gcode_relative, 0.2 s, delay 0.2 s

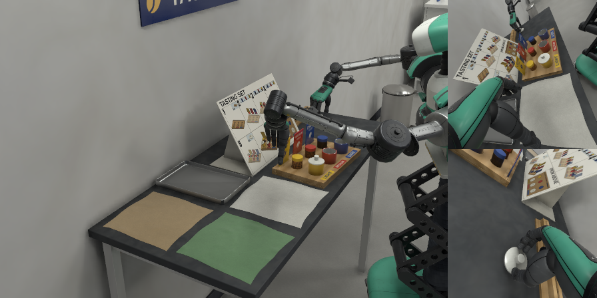R 457 -477 848, 1 0 -100, 64 77 1, 38, tips 15 21 125, 24 73 125, 7 73 125, -10 40 66, -21 39 59. L 595 307 1022, 0 0 -100, 0 100 0, 96, tips 15 12 123, 21 -106 124, 4 -106 125, -13 -107 122, -28 -104 102. Base. Camera 523 1688 1676, 16 -89 -42, -99 -17 -3

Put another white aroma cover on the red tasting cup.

T1 G91 G1 X0.0 Y0.0 Z0.0 A0.0 B0.0 C0.0 S21.3
T1 M100 (thumb) 0.1 3.7 0.0
T1 M100 (index) 0.0 -3.3 0.0
T1 M100 (middle) 0.0 -4.1 0.0
